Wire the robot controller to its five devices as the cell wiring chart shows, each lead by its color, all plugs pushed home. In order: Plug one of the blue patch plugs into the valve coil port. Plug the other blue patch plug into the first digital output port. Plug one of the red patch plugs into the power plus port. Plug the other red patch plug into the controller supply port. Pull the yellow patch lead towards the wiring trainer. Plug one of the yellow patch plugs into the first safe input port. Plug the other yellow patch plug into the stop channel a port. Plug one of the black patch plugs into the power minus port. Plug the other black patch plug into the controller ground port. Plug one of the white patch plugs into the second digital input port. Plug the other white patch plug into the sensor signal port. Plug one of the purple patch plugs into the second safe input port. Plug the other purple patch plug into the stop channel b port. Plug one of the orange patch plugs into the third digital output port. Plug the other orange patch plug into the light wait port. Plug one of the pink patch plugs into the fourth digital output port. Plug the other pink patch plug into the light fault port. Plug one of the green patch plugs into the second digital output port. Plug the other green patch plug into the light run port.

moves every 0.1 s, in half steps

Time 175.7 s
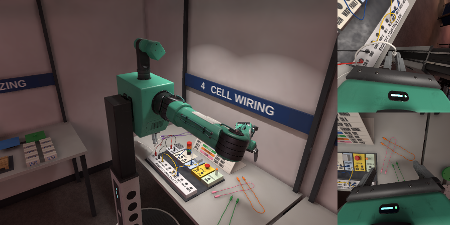C525 R606691515524594525572500431110e553612422 L473725599518575436453449428012e410647703

L525520466511484483500
L527518467512480482500
L527520467515476481500
L528518469518472481500
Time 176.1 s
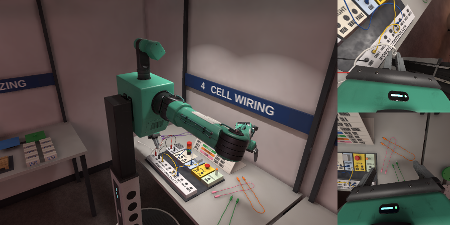C525 R606691515524594525572500431110e553612422 L479729591537577447459462417012e408662695

L532518466518468481500
L537520462521464480500
L543520461525460481500
L552522458527452482500e490612365
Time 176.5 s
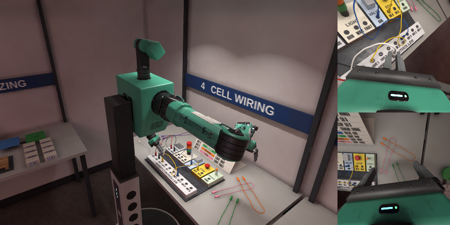C525 R606691515524594525572500431110e553612422 L487733584557576468476478405012e401683676

L558528457528446483500e501610344
L550540461529450486500e505590346
L537556470524456490500e508564366
L520568485514472493500e508536416
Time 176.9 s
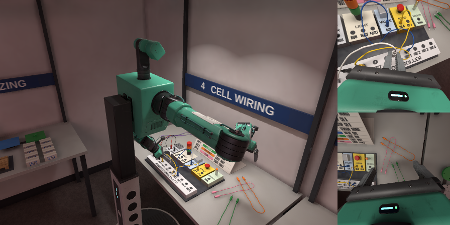C525 R606691515524594526572500431110e553612422 L499743574570571508513498401012e402702644

L504570498507490497500e507514468
L503552499502498501500e511506488
L508526496
L515510488
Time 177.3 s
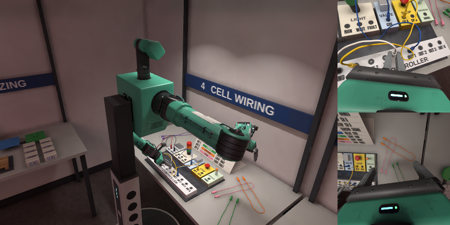C525 R606691515524594525572500431110e553612422 L501753573570571511516500401012e404705639

L520502482
L517500482
L513500487
L510498492
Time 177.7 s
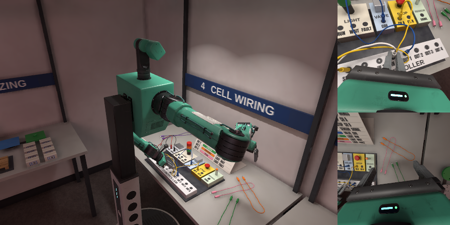C525 R606691515524594525572500431110e553612422 L505753569570571511516500401012e407707635

L504500498
hold
L497500498
L497500498
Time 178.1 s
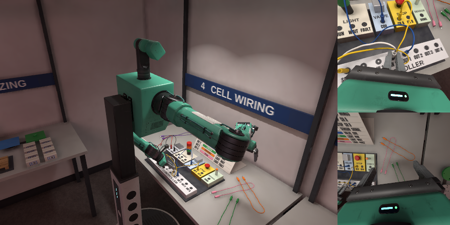C525 R606691515524594525572500431110e553612422 L505753569570571511516500401012e408707634

hold
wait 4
L498500503
hold
hold
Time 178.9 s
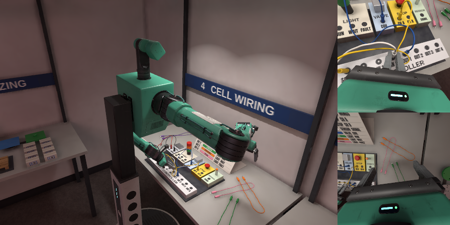C525 R606691515524594525572500431110e553612422 L505754569570571511516500401012e408707635

L497498501
hold
L496500499
L496504499
L496506499
L496508499
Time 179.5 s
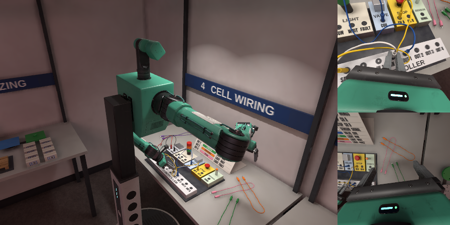C525 R606691515524594525572500431110e553612422 L505754569570571511516500401012e407707634

L497508501
L497508501
L497506501
hold
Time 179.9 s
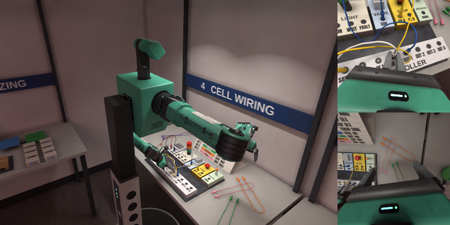C525 R606691515524594525572500431110e553612422 L505756569570571511516500401012e407707634

hold
L497506501
L497510501e508502503
L497512501
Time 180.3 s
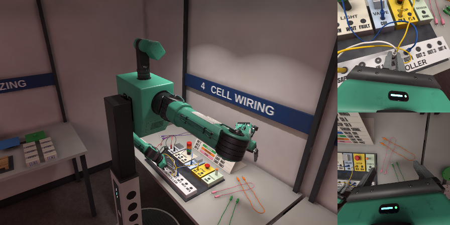C525 R606691515524594525572500431110e553612422 L505757569570570511516500401012e408707634

L497512501
L497512501
L497516501
L497518501
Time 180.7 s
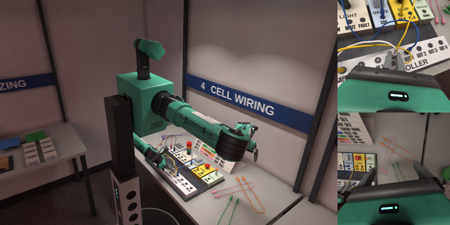C525 R606691515524594525572500431110e553612422 L505759569571570511516500401012e408707634

L499516502
L499516502
L499516502501500503514
L499512502499500504508
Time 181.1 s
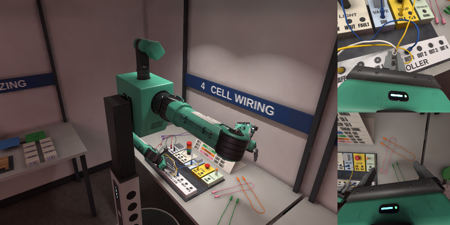C525 R606691515524594525572500431110e553612422 L505759569571569512516500401012e408707634

L497506501
hold
hold
L500500500
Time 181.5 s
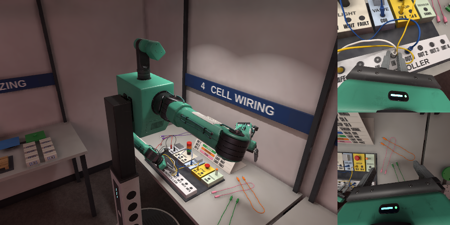C525 R606691515524594525572500431110e553612422 L505760569570571511516500401020e408707634

hold
hold
hold
L485482497
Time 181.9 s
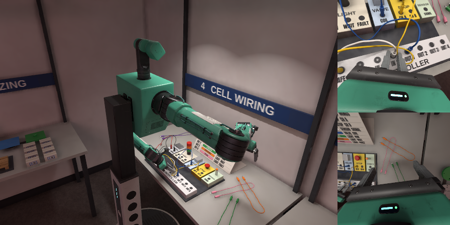C525 R606691515524594525572500431110e553612422 L505759569570571511516500401020e408707634

L469462496500500500507
L447440493e464488510
L431428499e454482515
L413440528503502502500e437466540
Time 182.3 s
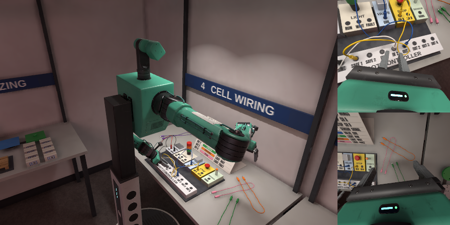C525 R606691515524594525572500431110e553612422 L492746569569571511515500401027e400705636

L403464565508504506500e433450568
L397476585513506513500e436440580
L396482594518508520500e441432581
L399488593522510525500e450428577
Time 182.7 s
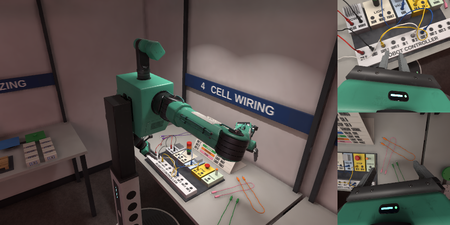C525 R606691515524594525572500431110e553612422 L471741587561577515509512401027e386692653

L399492593524512528500e459424576
L401494597525514534500e467422577
L407498602526516537500e478422572
L414504606529522546500e492428569
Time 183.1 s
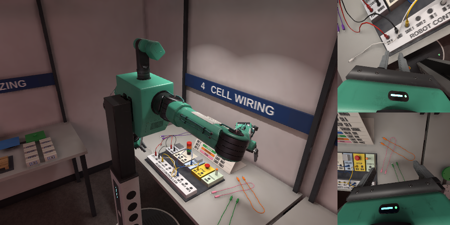C525 R606691515524594525572500431110e553612422 L450740609542587525491531405027e379675670

L425508604530526556500e507446558
L444514597526530561500
L463520591522530563500
L482524591519530566500
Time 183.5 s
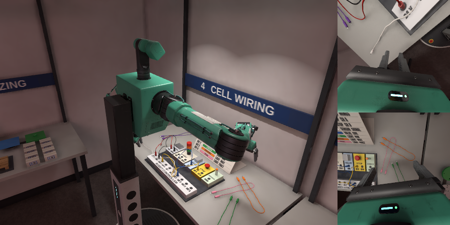C525 R606691515524594525572500431110e553612422 L440744630507593537455536418027e382666681

L496528596513530567500
L506534610508528563500
L510540620503526560500
L510542618499522552500
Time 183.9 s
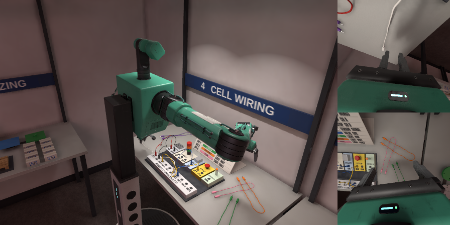C525 R606691515524594525572500431110e553612422 L442752654474586543427512432027e393666687

L508540602498514539500
L502538579500508522500
L496536555500504507500
L494530534e507494507
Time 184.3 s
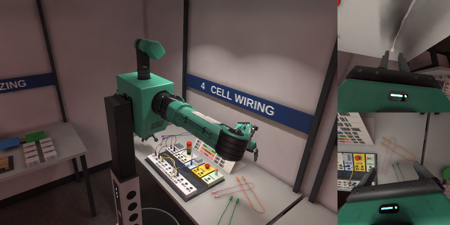C525 R606691515524594525572500431110e553612422 L442760670464582544423500436027e398665690

L494522520500500500500
L496512509
hold
hold
hold
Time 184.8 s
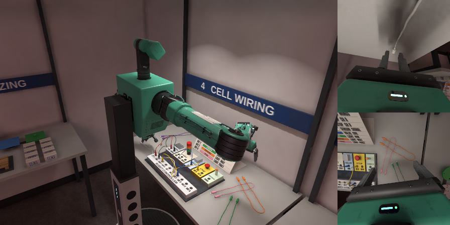C525 R606691515524594525572500431110e553612422 L442762672464582544423500436027e399665690

hold
L485504512
L472512524
L467522528500502500500
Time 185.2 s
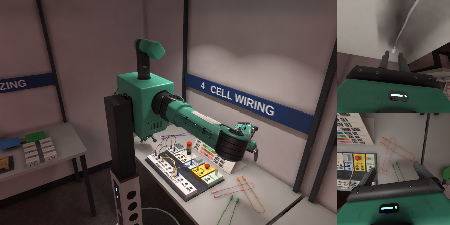C525 R606691515524594525572500431110e553612422 L438764675464582544423500437027e397663691

L471528521
L482526512
L491522506501500498485
L497514501
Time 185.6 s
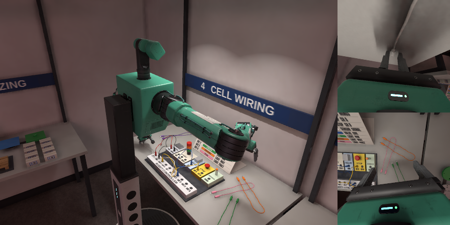C525 R606691515524594525572500431110e553612422 L435770678464582545422500437013e396663690

L498504499500500500500
hold
hold
L500502500
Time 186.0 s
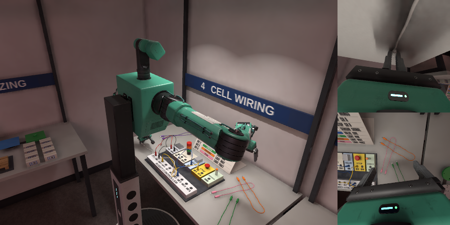C525 R606691515524594525572500431110e553612422 L435770678464582545422500437013e396664690

L500504500
L500506500
L498508499500500500494
L498506499500500500494
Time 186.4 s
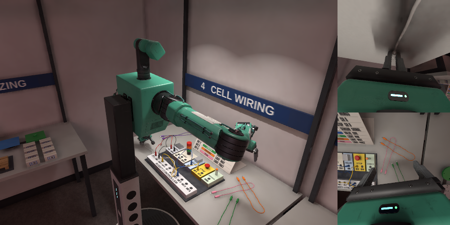C525 R606691515524594525572500431110e553612422 L436771678464582545422500437012e396664690

L497502501500500500494
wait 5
L499478497
L503452488
L507432464499500497500
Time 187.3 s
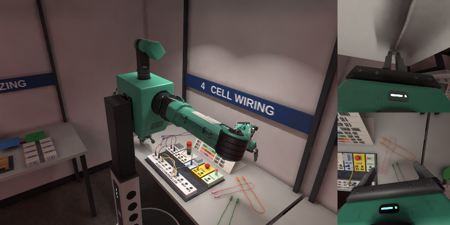C525 R606691515524594525572500431110e553612422 L436768677464582545422500437012e395662691

L512422436501500496500
L519422414503496485500
L529428396503490471500
L534438385501488462500
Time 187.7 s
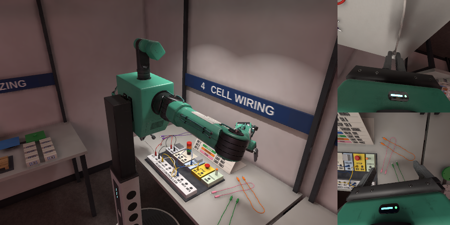C525 R606691515524594525572500431110e553612422 L441750659473586544425510435012e393662690

L539450382499488458500
L544458380499486456500e509558462
L549464381495484453500
L555472383490482450500
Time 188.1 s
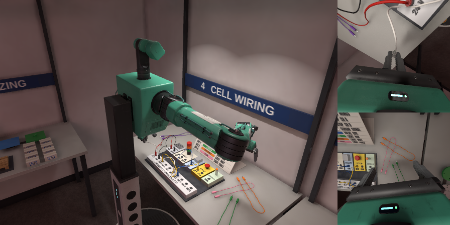C525 R606691515524594525572500431110e553612422 L449741636495591542437529428012e394674681

L560478386489482449500
L566482388485482447500e514568430
L575486392483482447500e518566430
L585492398480482451500e526562429
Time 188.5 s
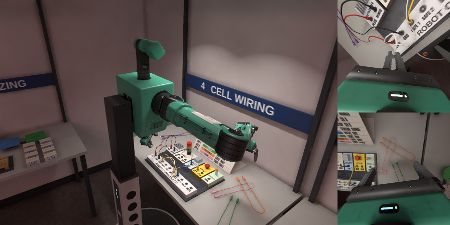C525 R606691515524594525572500431110e553612422 L465736609528590533465542416012e396689666

L595494402479484452500e534560429
L600494408479486457500e540552433
L605494416476488460500e547548438
L606496425479490464500e552540444
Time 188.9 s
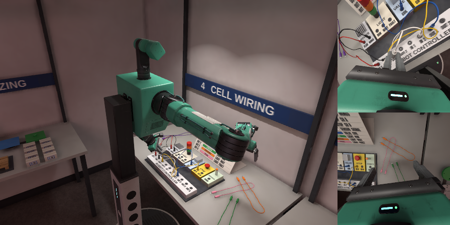C525 R606691515524594525572500431110e553612422 L487735588553582524489534407012e405701651

L610498430479492467500e559538445
L614496435479494471500e565532447
L615496440479494474500e568528449
L617498444481496475500e574524451
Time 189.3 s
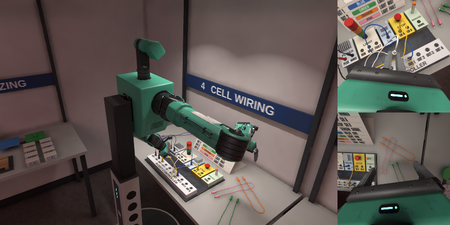C525 R606691515524594525572500431110e553612422 L512734573568571516501520402012e419708638

L622500445481496478500e578520452
L621504446482498480500e580514450
L622506447483498482500e582508449
L623512453485498483500e587504450
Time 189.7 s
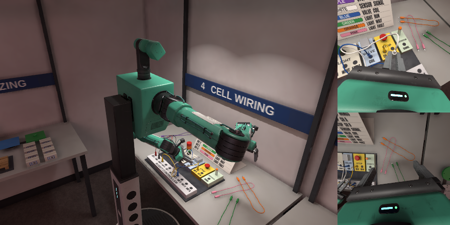C525 R606691515524594525572500431110e553612422 L539735560578561509507507400012e436712626

L620518458487500487500e586498452
L607530463e582492454
L586544469497502498500e570490458
L549556485e542494473
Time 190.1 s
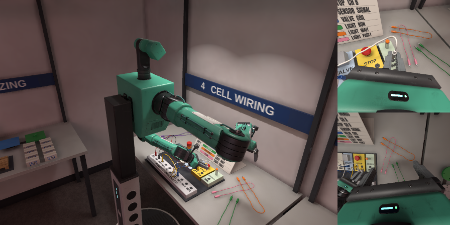C525 R606691515524594525572500431110e553612422 L562741551582557506507500400012e452711615

L516562498e518498488
L499554504
L496536502
L496520502
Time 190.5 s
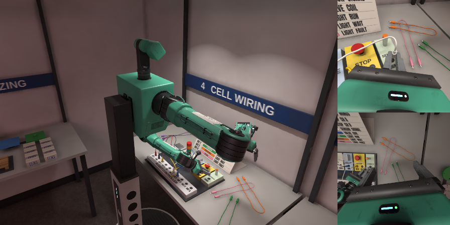C525 R606691515524594525572500431110e553612422 L565752551582557506507500400012e454711613

L497508501
hold
hold
hold
L497502501
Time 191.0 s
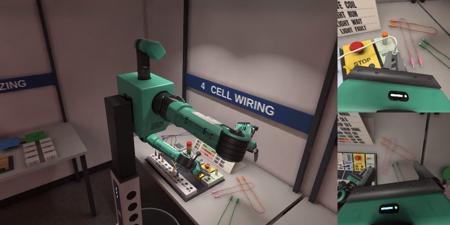C525 R606691515524594525572500431110e553612422 L564753551582557506507500400012e454711613

L496508499
L496510499
L496510499
L497508501
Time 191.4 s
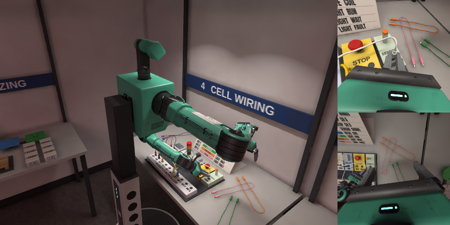C525 R606691515524594525572500431110e553612422 L564756550582557506507500400012e454711612

L497508501
L496508499
L496504499
hold
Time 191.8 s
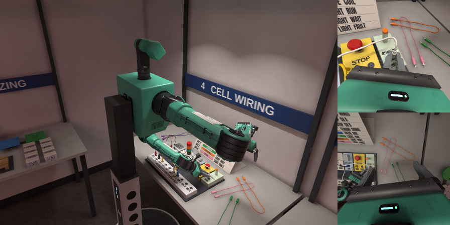C525 R606691515524594525572500431110e553612422 L564756551583556506507500400012e454711612

hold
L496504499
L496508499
L496508499
L496510499
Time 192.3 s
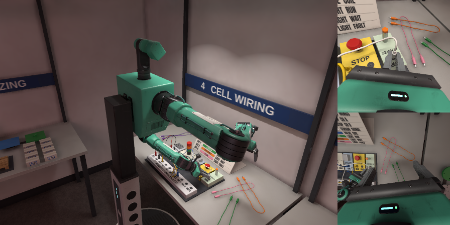C525 R606691515524594525572500431110e553612422 L564757551583556506507500400012e454711612

L496514499
L496516499
L496520499
L496518499
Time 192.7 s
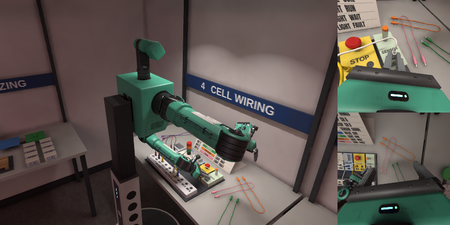C525 R606691515524594525572500431110e553612422 L564759551583555506507500400012e454711611

L494516498
L494514501499500504514
L494510501499500504508
L499496502
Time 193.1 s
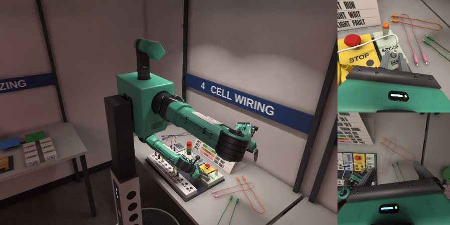C525 R606691515524594525572500431110e553612422 L564761551582556506507500400021e453711611

L497490501
hold
hold
L497498501
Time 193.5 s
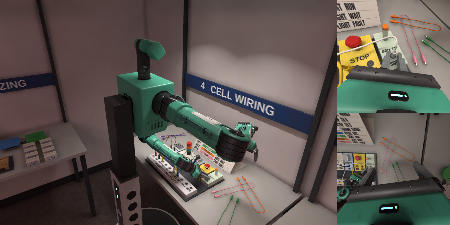C525 R606691515524594525572500431110e553612422 L564759551582557506507500400020e453711611

hold
hold
hold
L482486498e497500508
L465470495500500500507
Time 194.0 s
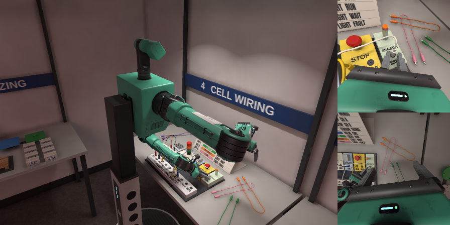C525 R606691515524594525572500431110e553612422 L562758550582557506507500400020e453711612

L446452495
L429436498499500502500
L424418516498500506500e449506533
L428408538498500513500e458502544
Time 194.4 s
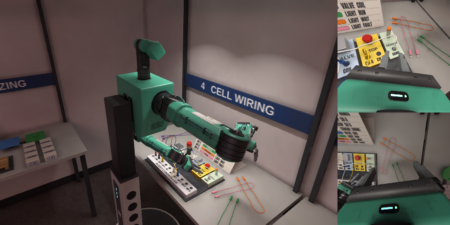C525 R606691515524594526572500431110e553612422 L547742552580560505507499400027e442712617

L438404560496500524500e472498549
L449412576495498533500e489496545
L458422590493498539500e507494543
L468430601493500543500e521490543
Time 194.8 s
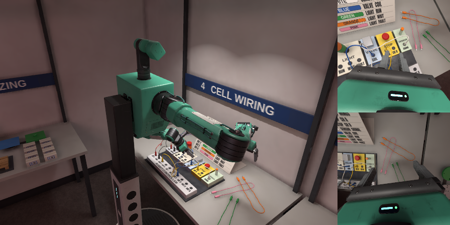C525 R606691515524594525572500431110e553612422 L537724569562578502508497400027e439711628

L480444612493500546500e533488544
L489454623493498546500e544484546
L498470631493498546500
L503482635494498544500
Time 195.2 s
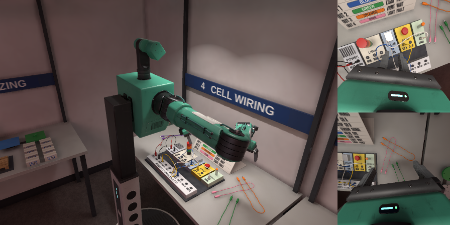C525 R606691515524594525572500431110e553612422 L536716596532595498509494401027e446708639

L505492636494498544500
L504502633495498543500e546456589
L500512633495498540500e541430629
L494516634495498540500e531414639
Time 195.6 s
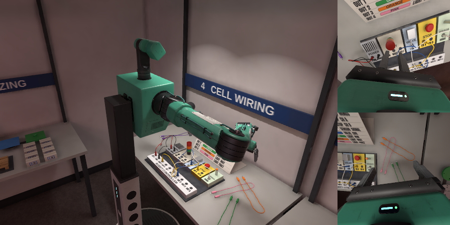C525 R606691515524594525572500431110e553612422 L537718625502600494512494401027e455698658

L488522629495498540500e524406625
L485530625496498538500e520400613
L480534622495498535500e518402594
L473536619496500534500e517406579
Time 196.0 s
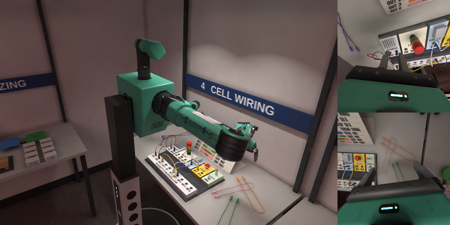C525 R606691515524594525572500431110e553612422 L534725652473596491515495401027e459678683

L461540619496500534500e515412563
L453544616498498532500e509442537
L445546610498498528500e500474517
L437548600498500528500
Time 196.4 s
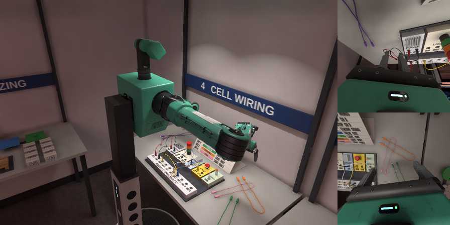C525 R606691515524594525572500431110e553612421 L524735677451587489517497401027e461665692

L430550597498500528500
L424552591498500525500
L422556587499500523500
L421558582500502522500
